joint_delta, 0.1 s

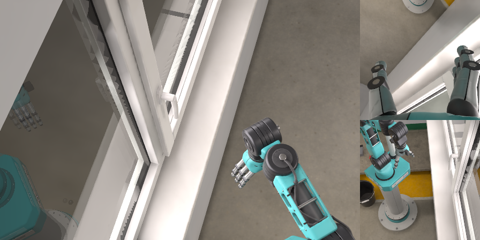R joints -1 -9 96 0 94 -89, 293 5 1293, 0 0 -100, 0 100 0, 106, tips 0 -64 122, 19 62 123, 0 62 123, -19 62 123. Camera -104 330 2709, 41 -13 -90, -46 -88 -8

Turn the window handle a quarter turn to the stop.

hold
